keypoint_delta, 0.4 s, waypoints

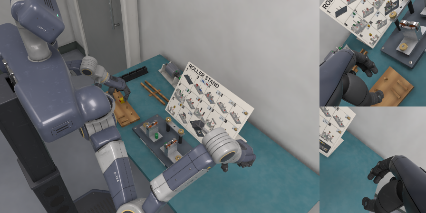R 225 762 494, 0 100 0, 79 0 61, 37, tips 15 21 124, 24 73 125, 6 73 125, -10 40 66, -22 39 60. L -199 967 1002, -1 100 0, -97 -1 -22, 36, tips 15 -21 124, 24 -72 125, 7 -73 126, -10 -40 66, -21 -39 59. Base. Camera 1130, 0 71 70, 100 0 0

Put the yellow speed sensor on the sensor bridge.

R500500500496500498503500503t500500500i500500500m501499500r500500500l500500500 L495522544496500526505500475t500500500i500500500m500500500r500500500l500500500 B500500500
